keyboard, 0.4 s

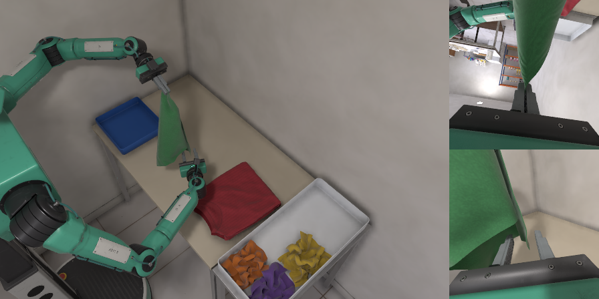R -161 1313 1006, -24 10 97, 97 0 24, 40. L -218 949 1016, 59 41 -70, 77 0 64, 2. Base. Camera 1543, 0 79 61, 100 0 0

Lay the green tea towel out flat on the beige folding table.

R> d1 x40 L> x2
